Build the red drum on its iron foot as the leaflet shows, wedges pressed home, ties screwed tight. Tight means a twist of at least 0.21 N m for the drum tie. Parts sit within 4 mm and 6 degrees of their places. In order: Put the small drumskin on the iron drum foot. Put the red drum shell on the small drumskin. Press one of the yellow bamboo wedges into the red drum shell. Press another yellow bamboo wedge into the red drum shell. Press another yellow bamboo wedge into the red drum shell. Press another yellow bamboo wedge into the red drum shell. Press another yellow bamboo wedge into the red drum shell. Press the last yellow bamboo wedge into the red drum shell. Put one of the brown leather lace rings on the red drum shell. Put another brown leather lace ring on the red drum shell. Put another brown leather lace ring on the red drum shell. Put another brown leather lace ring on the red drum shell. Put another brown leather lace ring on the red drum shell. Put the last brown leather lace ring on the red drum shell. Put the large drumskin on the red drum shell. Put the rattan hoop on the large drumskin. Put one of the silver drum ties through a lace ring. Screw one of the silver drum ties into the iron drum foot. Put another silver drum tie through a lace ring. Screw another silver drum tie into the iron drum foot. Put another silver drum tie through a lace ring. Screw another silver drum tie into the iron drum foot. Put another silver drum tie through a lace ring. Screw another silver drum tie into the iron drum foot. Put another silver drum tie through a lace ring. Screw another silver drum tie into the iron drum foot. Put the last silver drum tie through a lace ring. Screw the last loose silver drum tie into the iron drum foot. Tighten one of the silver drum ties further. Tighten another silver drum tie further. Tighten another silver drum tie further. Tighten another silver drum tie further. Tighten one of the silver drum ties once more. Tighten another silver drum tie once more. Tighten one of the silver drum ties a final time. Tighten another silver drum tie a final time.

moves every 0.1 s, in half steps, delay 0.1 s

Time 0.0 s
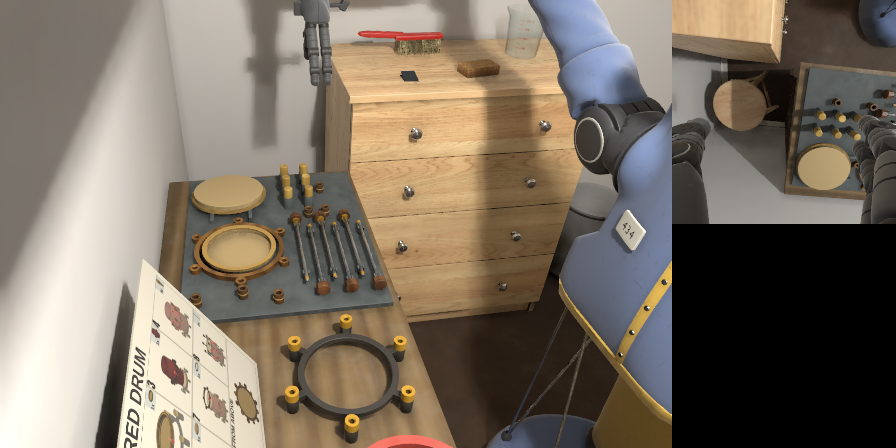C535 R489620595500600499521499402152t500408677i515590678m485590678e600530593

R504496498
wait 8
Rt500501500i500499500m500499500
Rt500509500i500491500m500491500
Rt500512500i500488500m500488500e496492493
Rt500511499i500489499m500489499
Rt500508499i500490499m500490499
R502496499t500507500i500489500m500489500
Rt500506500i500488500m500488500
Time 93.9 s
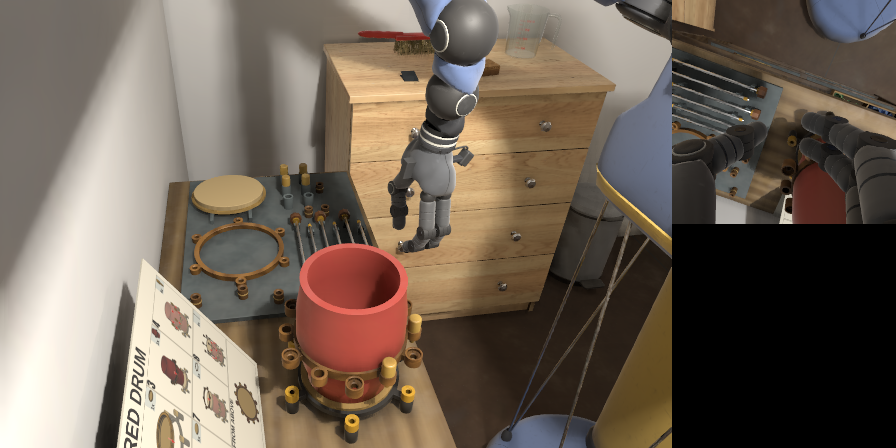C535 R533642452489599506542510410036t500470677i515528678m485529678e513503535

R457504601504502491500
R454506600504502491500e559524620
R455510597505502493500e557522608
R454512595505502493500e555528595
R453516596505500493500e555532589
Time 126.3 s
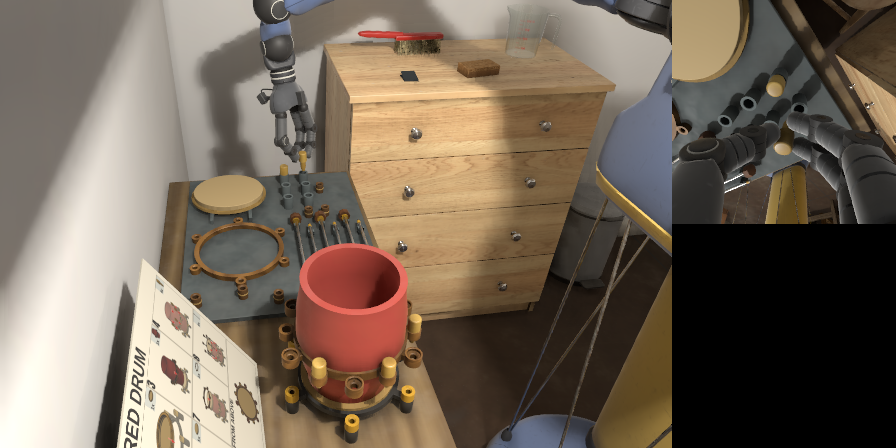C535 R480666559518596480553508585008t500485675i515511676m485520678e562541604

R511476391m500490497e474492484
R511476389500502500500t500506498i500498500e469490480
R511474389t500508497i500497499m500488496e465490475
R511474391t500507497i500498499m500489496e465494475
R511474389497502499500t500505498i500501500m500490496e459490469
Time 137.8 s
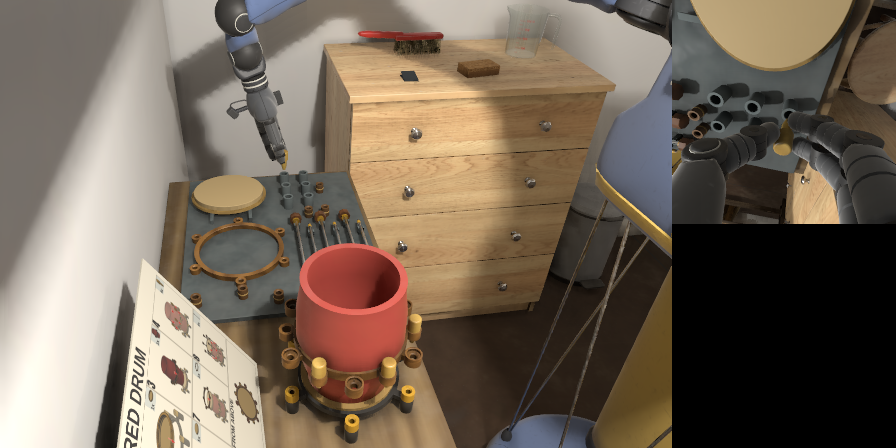C535 R468667562526597499472508596010t500484677i515513677m485519679e541534587

R507486438500498500500e481494481
R506482411e471490470
R506478398500498500500
R508478388500498500500
R509478390500498500500
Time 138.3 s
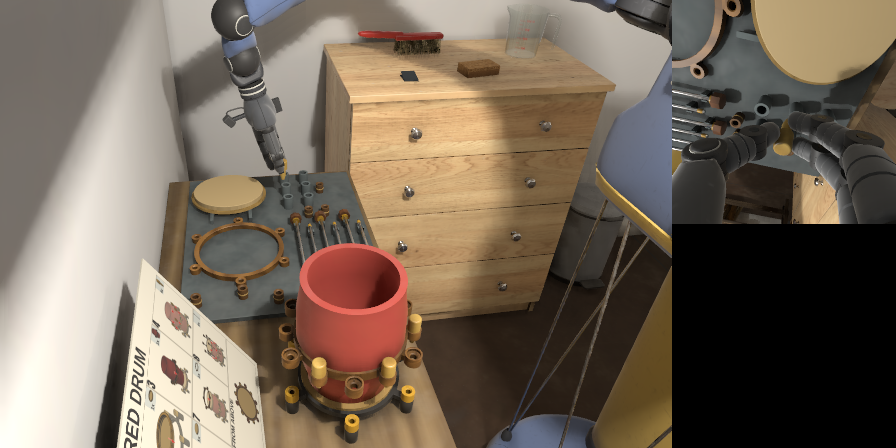C535 R469664539526597500470508595010t500484677i515513677m485519679e536531581

R509478390499496498500
R509480390t500506498i500499500m500491497e459492451
R508480388t500504498m500492497e461490450
R509478390500498500500t500505498
R511478391t500504499
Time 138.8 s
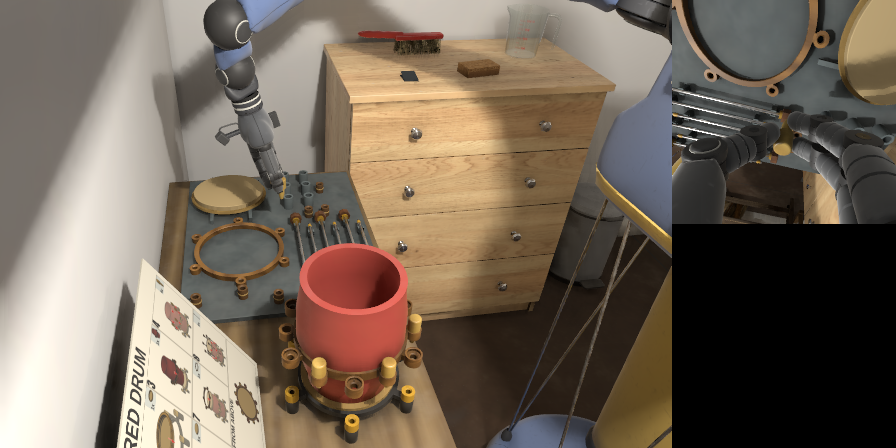C535 R470659510526597501468508594009t500484676i515513677m485519679e526528569

R509478390498498501500
R509480390497496499500
R509478390e458478427
R508478388500498500500t500504498i500501500e459460415
R508476388500498500500t500505498e463470418
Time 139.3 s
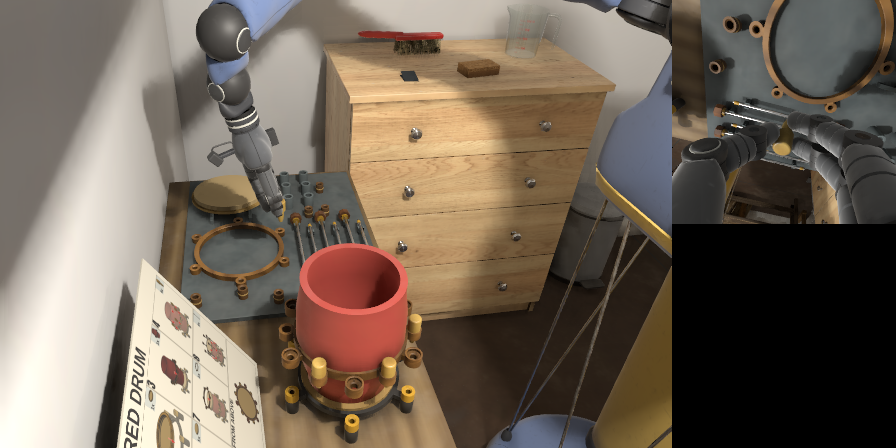C535 R472654480526596502465508594009t500484677i515513677m485519679e516523552

R511478389t500504498
R509478390498498501500t500505498
R509480390498496501500i500499500m500492497
R507480391
R509478390499498498500
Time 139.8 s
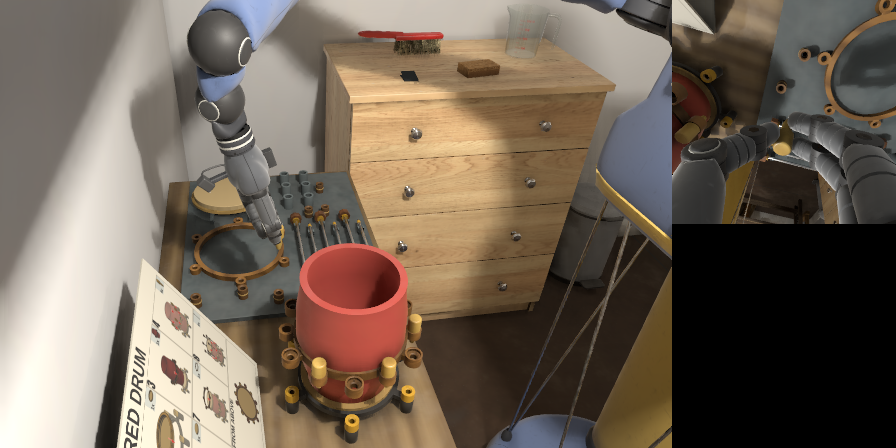C535 R473649450526596502463508593009t500484677i515513677m485519678e507521531

R511480389500498500500e474498414
R508480388498496501500e479488410
R509480390e484472398
R510480392500498500500e487474396
R510478392500498500500e489488404
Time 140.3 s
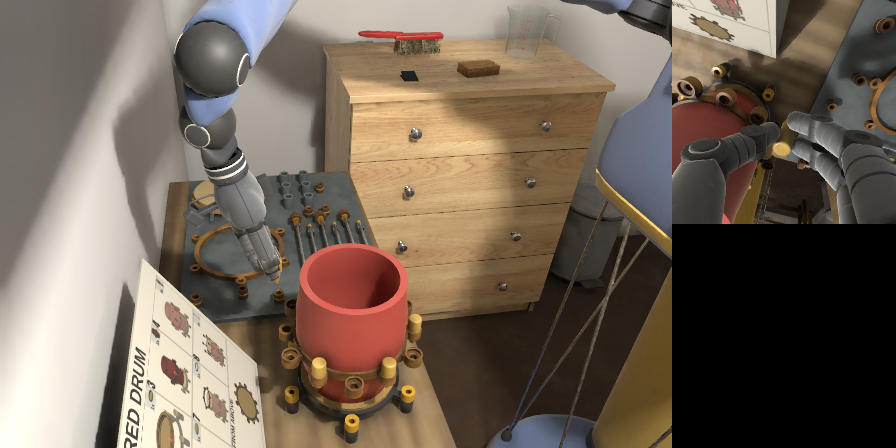C535 R475644421527596503461508592009t500484677i515512677m485519678e502515506

R514488401498498501500
R521498413498498501500
R527510448
R528518481
R521514501
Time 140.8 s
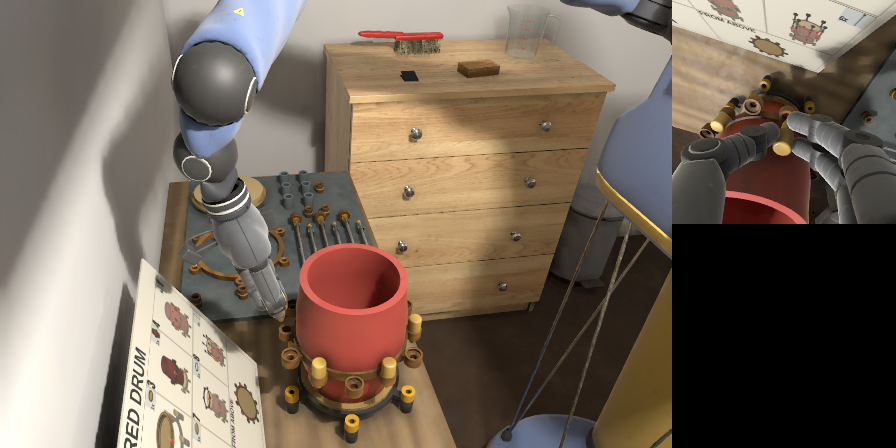C535 R480645403527596503460508591009t500484677i515512677m485519678e500517492

R510504502i500501500
hold
hold
hold
hold
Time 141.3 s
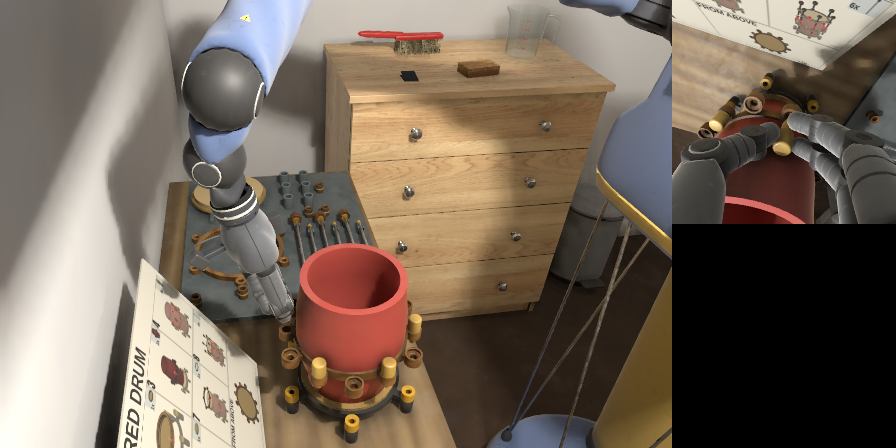C535 R481646403527596503460509591010t500484677i515513677m485519678e500518493

R502498499
hold
R502500499
hold
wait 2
R501504502495500498500
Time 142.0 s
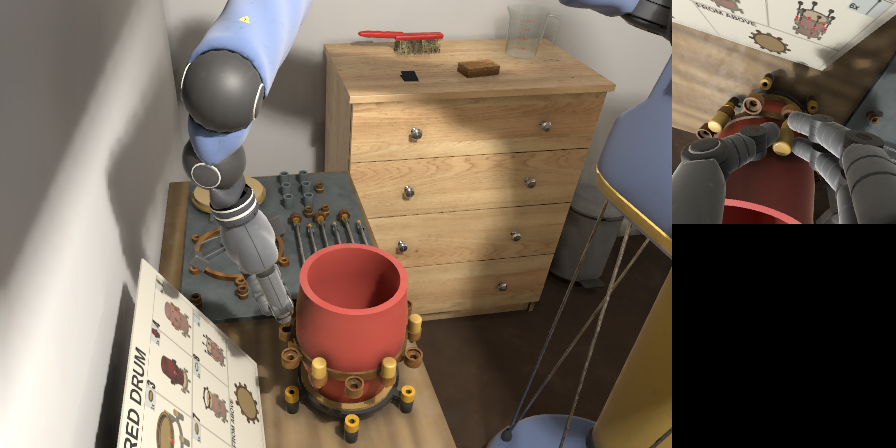C535 R481646403527596503460509591010t500484677i515513677m485519678e500518493

R498514505488500495500
R499526507491500496500i500499499m500491497
R501532502m500492497
R503532496498500501500
R503526496
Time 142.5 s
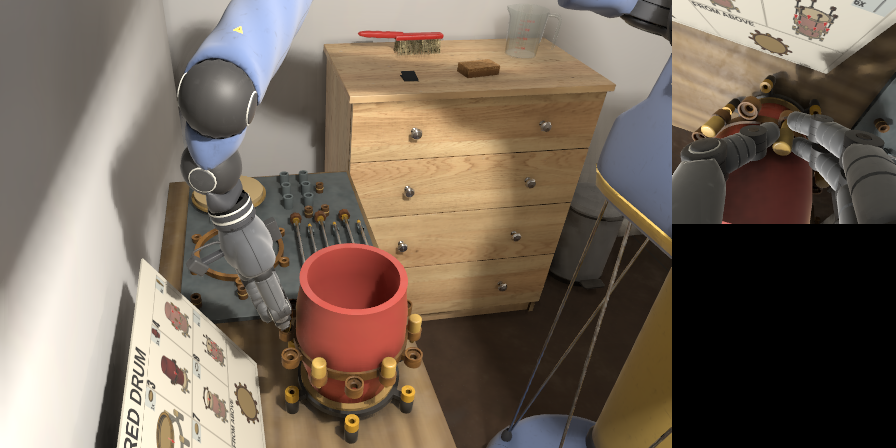C535 R480653404529596497460515590009t500484677i515512676m485519678e499524497

R504518500
R504514500
R502506499
Rt500507497i500499500m500491497
R501496497t500509496i500497499m500489496
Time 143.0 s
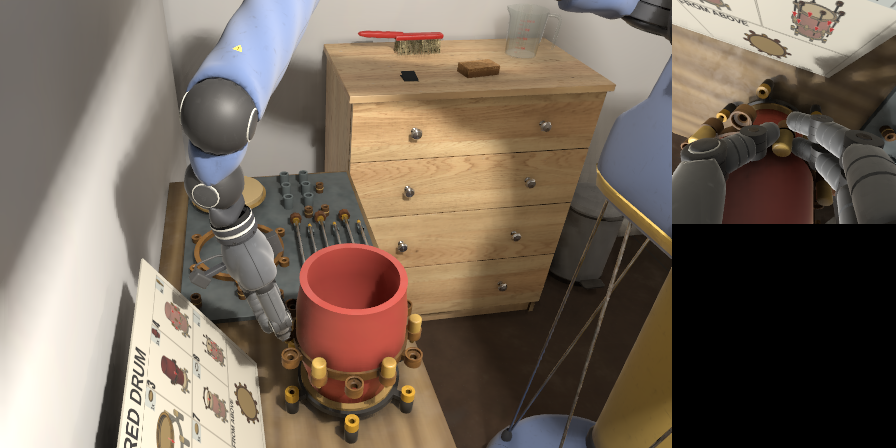C535 R480657404529596497460515590009t500484676i515512676m485518678e499526497

R502492499t500511496i500496499m500488496
Rt500509496i500498499m500489496
Rt500510496i500498500m500488496
Rt500511495i500498499m500486495
Rt500512495
Rt500509496m500489496
R501492497t500503499i500500501m500496499
Rt500499500i500502501m500501500
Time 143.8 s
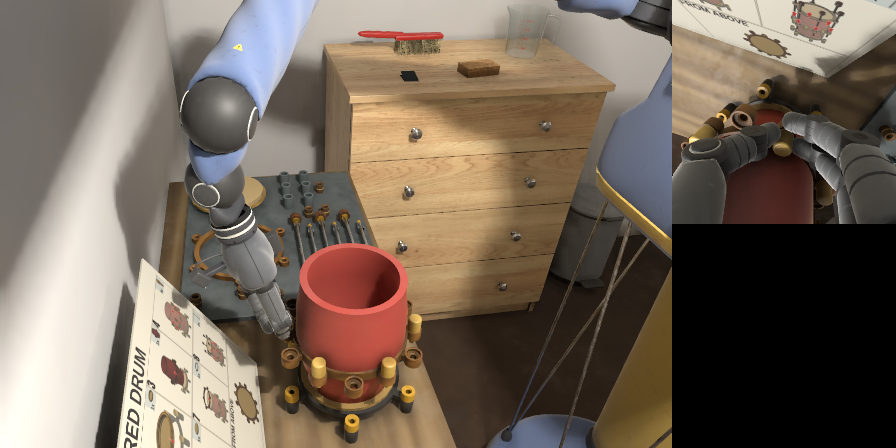C535 R480656404529596497460515590006t500485676i515507674m485519678e499526497

Rt500497500i500504501m500502500
R504496498t500496500i500505500m500503499
Rt500495500i500505500m500503499
Rt500488500i500514501m500510499
Ri500514502m500507500
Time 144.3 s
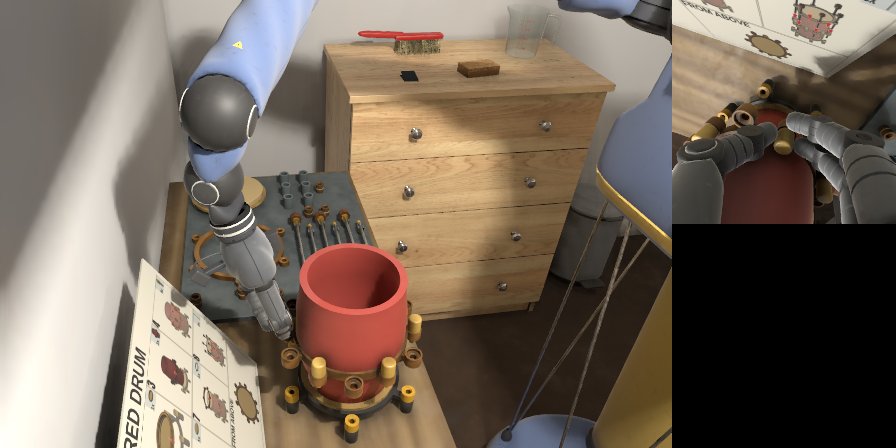C535 R480656404529596497460515590016t500480676i515513675m485523678e499526497

Ri500512502m500504500
hold
R502494499i500504501
R496472500
R486452507
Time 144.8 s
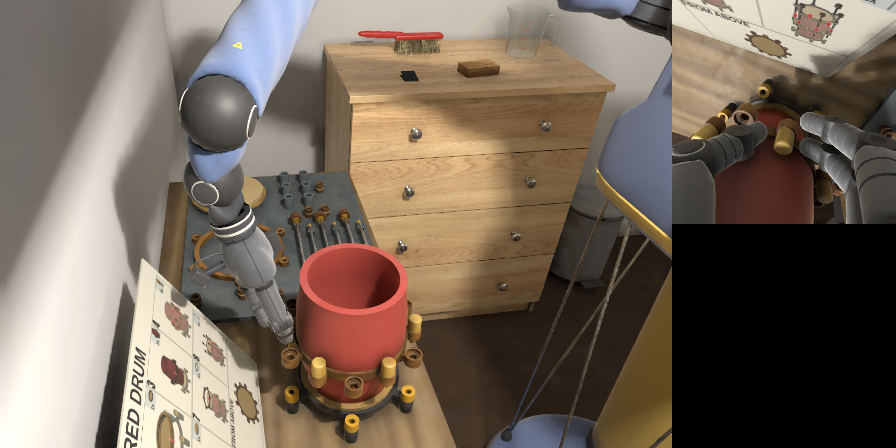C535 R480655404529596497460515590035t500470676i515527678m485529678e499525497

R472456537503498505500
R460476570503496510500
R457498592502496513500e510482555
R463514600505496513500
R480532598505494513500
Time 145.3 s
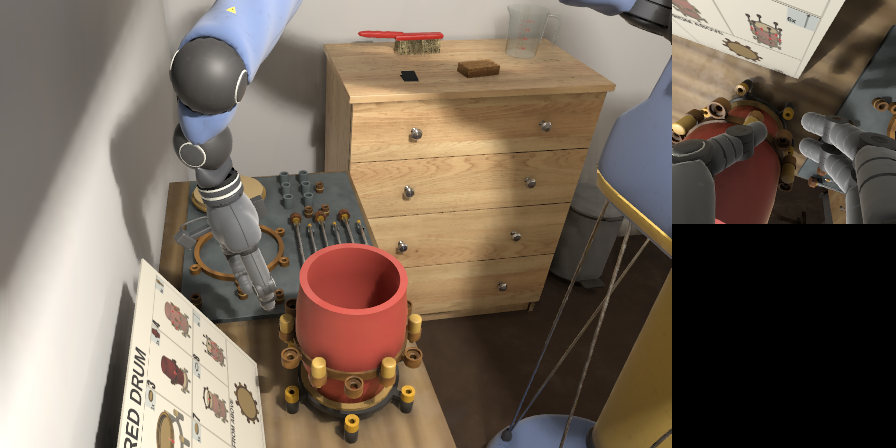C535 R470649420522598499457511589036t500470676i515528678m485529678e502518510

R497550591503494514500
R515564587503496514500
R523568580504496512500
R525570570503496510500
R522568561502498508500e508532541
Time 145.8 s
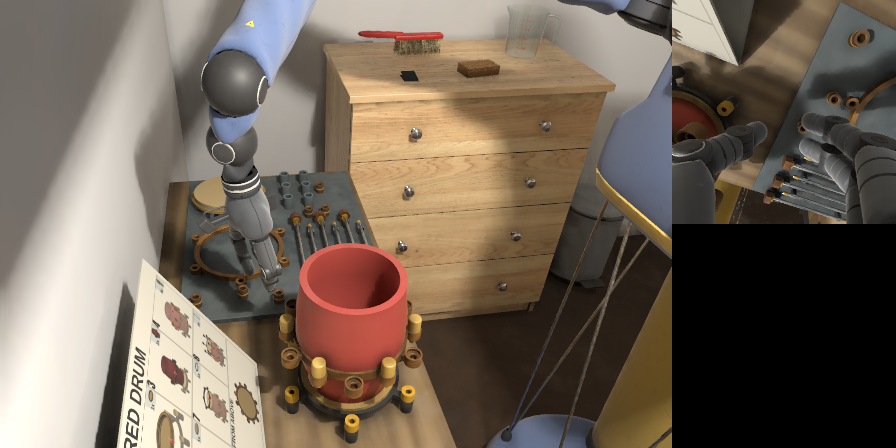C535 R471665444511599502452503588036t500470676i515528678m485529678e505524527

R515558537501498506500
R507544514
R503522501
hold
R504498498
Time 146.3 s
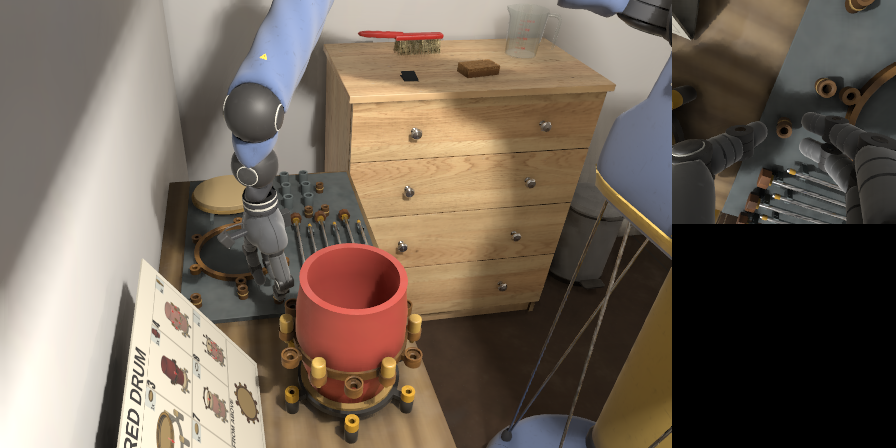C535 R473678451507600503451501587036t500470676i515528678m485529678e505529530

hold
R502500499t500504500i500497500m500496500
R502510499t500511500i500489500m500489500
R503522496501500502500t500511500i500489500m500489500e496534502
R503528496t500504500i500497500m500497500e496548506
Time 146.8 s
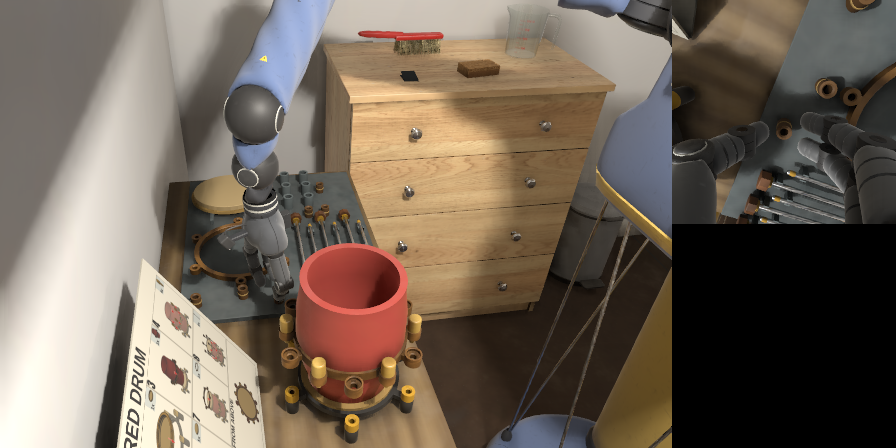C535 R474679451507600503451501587023t500477676i515522678m485522678e505532530

R504526498501500502500t500503499i500498499m500497499e498544510
R504514500t500506498i500495499m500495499
Rt500510497i500492498m500492498
hold
R503496496t500506498i500495498m500495498
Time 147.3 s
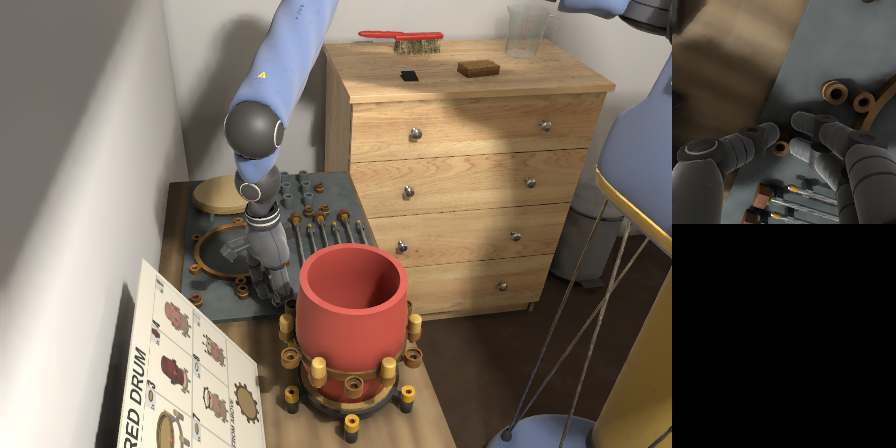C535 R474684451506600504451500587005t500487674i515514676m485514677e504537531

Rt500496503i500501502m500501502
R502494499t500496502i500502501m500502501
R502482499t500495503i500503502m500503502
R502468499i500501501
R504462498
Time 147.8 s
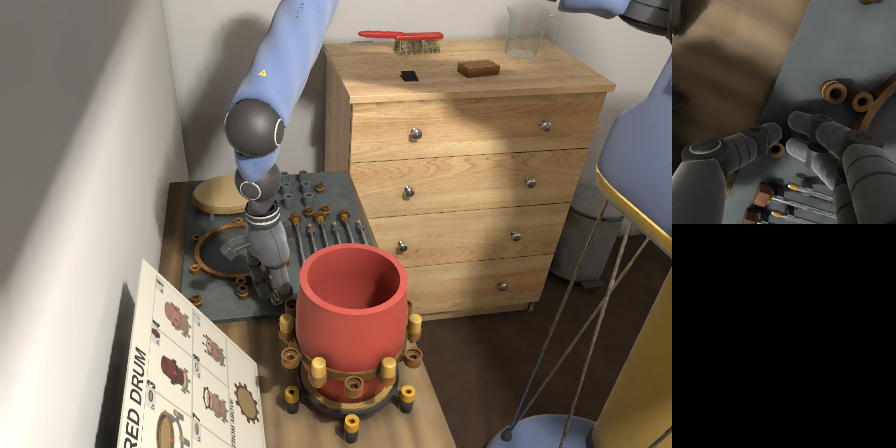C535 R474682451506600503451500587007t500485676i515514677m485514677e505535532

R504466498
R501478497
hold
R502498499
hold
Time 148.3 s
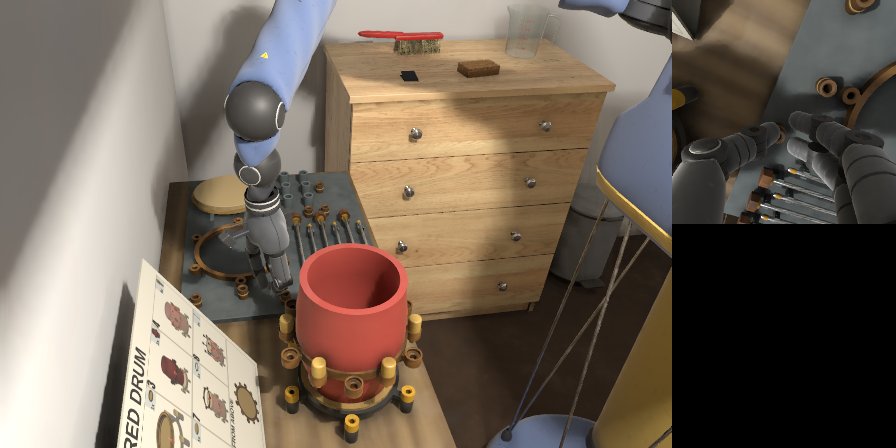C535 R474677451506600504451500587008t500484677i515515678m485515678e505533532

Rt500496500i500504500m500504500
Rt500487500i500512500m500512500
Rt500487500i500513500m500513500
Ri500510500
Rt500496500
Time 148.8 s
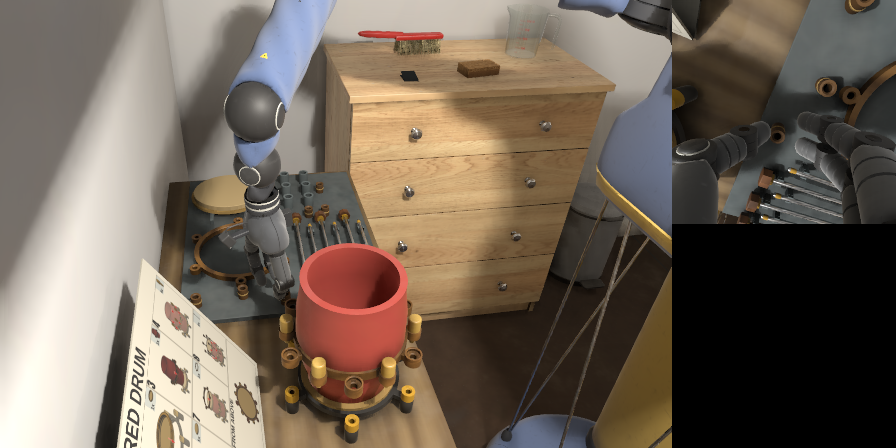C535 R474677451506600504451500587032t500472677i515526678m485527678e505533532

hold
hold
hold
R510498497501492502500
R517500494501486502500
R519502493500484500500
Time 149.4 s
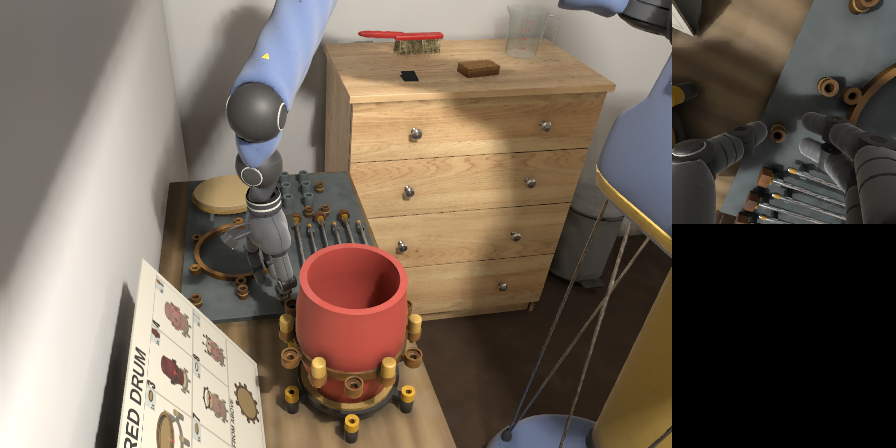C535 R475677450505600504446499584036t500470677i515528678m485528678e505533532

R517502494500488500500
R510500497500492500500
hold
R502496499
hold
R503498496t500505500i500496500m500496500
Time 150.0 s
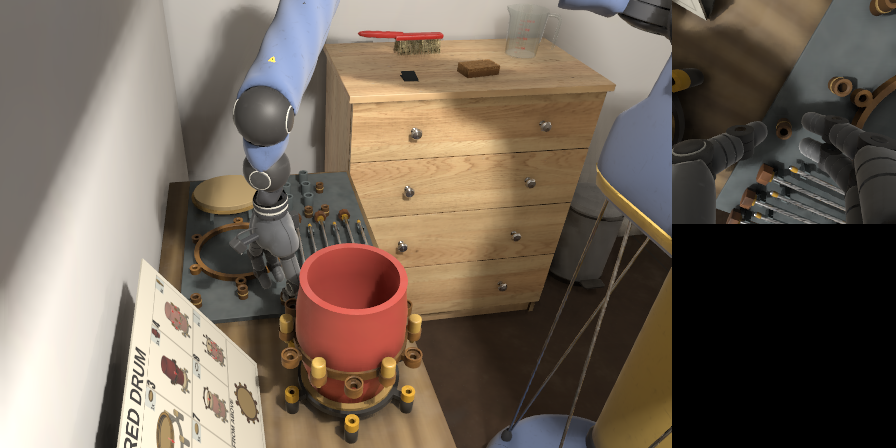C535 R477678450505600504441500581036t500470677i515528678m485528678e505533531

R504510498t500513500i500488500m500488500
R504522498t500513500i500488500
R502528499500502500500t500502500i500499500m500499500
R502524499t500505498i500496499m500496499
R504514498t500502500i500499500m500499500
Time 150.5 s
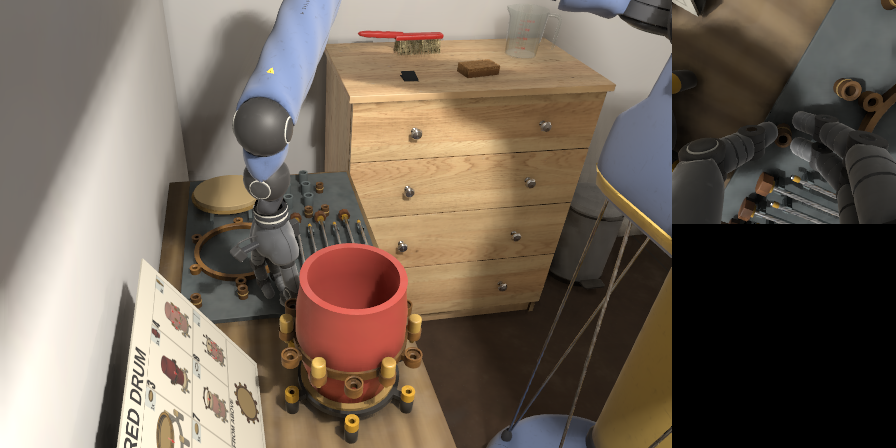C535 R477683450506600504442500581017t500481677i515520678m485520678e504537530

Rt500507498i500494499m500495499
Rt500508497i500494498m500494498
Rt500500501i500498500m500498500
Rt500499500
R502494499t500502500i500498500m500498500
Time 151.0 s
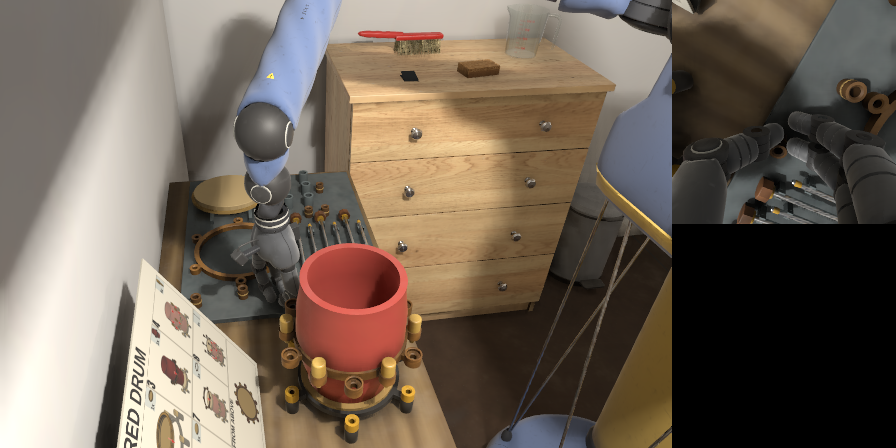C535 R477684450506600504442500581006t500486676i515514677m485515677e504537530

R502482499t500498501i500500501m500500501
R502468499
R502462499
R502466499502500499500
R502478499t500499500
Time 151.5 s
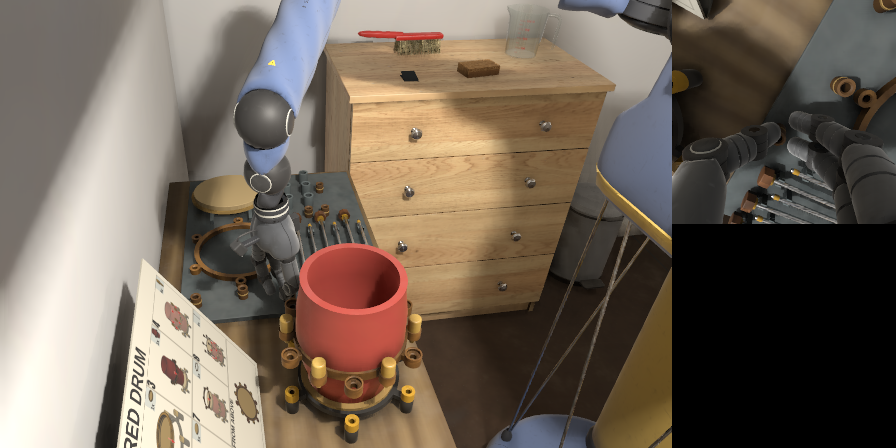C535 R477677450506600504442500581008t500485677i515515678m485515678e505533532

hold
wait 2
Rt500496500i500504500m500503500
Rt500488500i500512500m500512500
Rt500487500i500513500m500513500
hold
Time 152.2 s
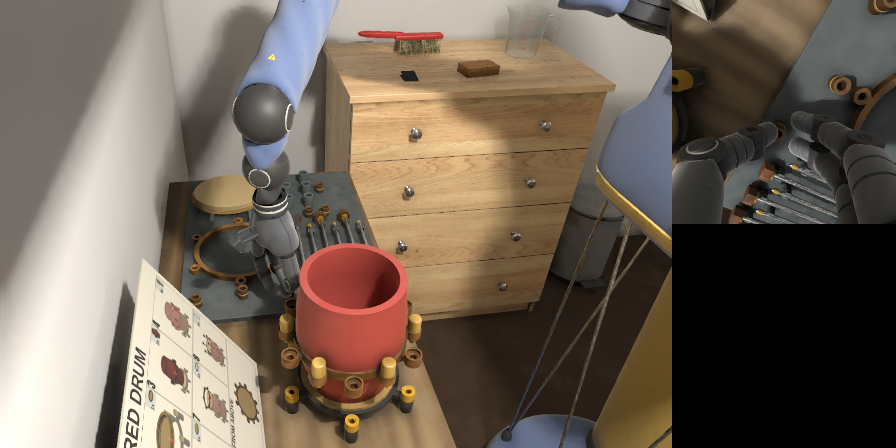C535 R477677450506600505442500581022t500477677i515521678m485521678e505533531

hold
hold
hold
hold
R509500495500492500500
R514502493500486500500
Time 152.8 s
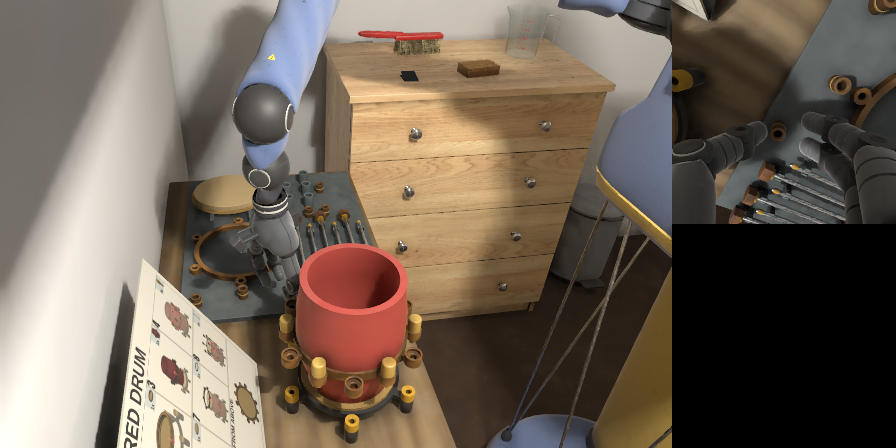C535 R478677450506600505440500580035t500470677i515528678m485528678e505533531

R515502494499486503500e499496494
R513500495499488503500e499498494
R509498495500492500500
hold
hold
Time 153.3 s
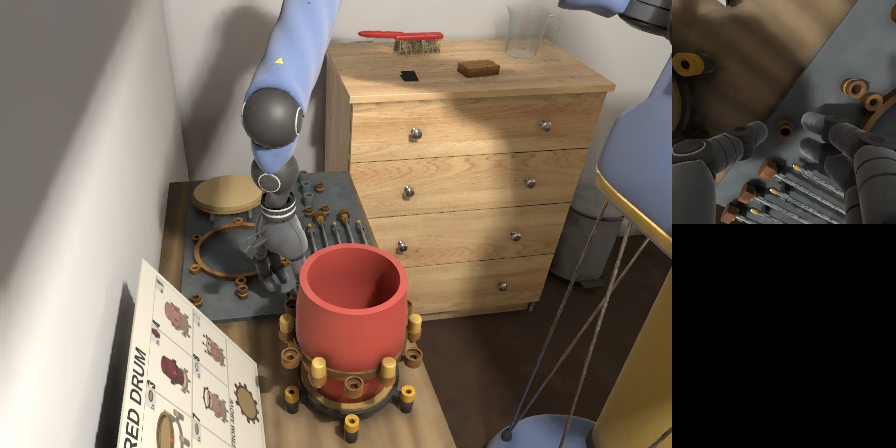C535 R480678449505600505433500574035t500470677i515528678m485528678e505532530

R500512500t500504500i500495500m500495500
R500524500t500512500i500487500m500487500
R502528499t500512500m500487500
R502524499t500502499i500497499m500498499
R504514500t500505498i500495498m500495498
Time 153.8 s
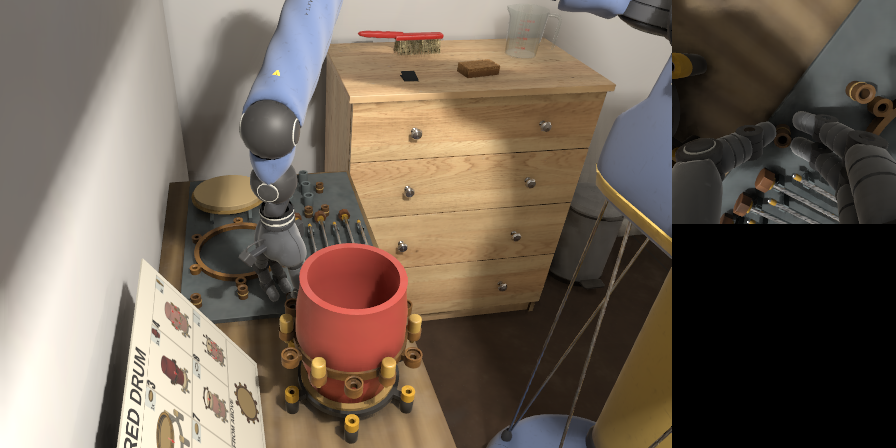C535 R480684449505600505433500574014t500481676i515517678m485517678e504536529

Rt500502499i500498499m500498499
Rt500506499i500494499m500494499
Rt500507498i500494498m500493498
Rt500508497i500494498m500493498
R501494497t500506498
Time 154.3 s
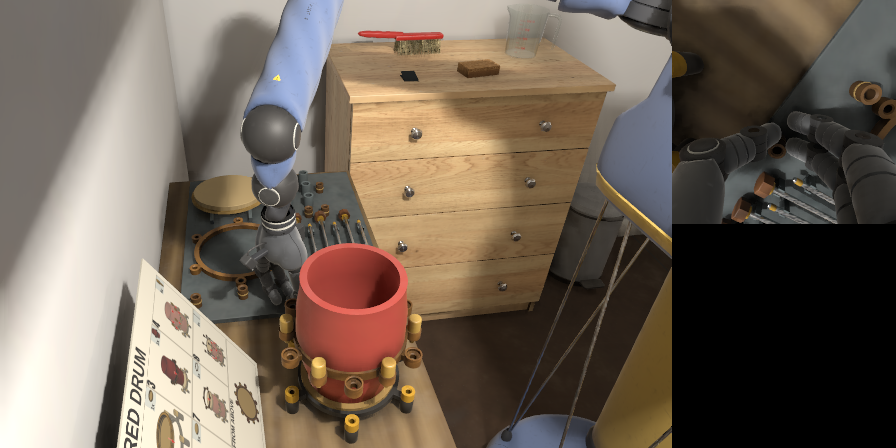C535 R480684449505600505433500574000t500488674i515511676m485511676e504536529

R501482497t500496503i500503502m500504502
R502468499t500497502i500501501m500502501
R502462499t500501500i500499500m500499500
R502464499t500497501i500503501m500503501
R502478499
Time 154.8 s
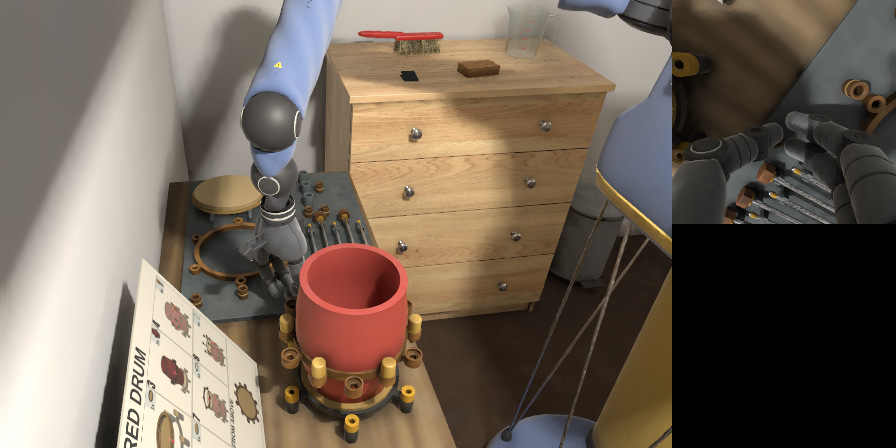C535 R480678449505600505433500574000t500488675i515511677m485511677e505532531

hold
Rt500498501
hold
Rt500495500i500505500m500505500
Rt500487500i500514500m500513500
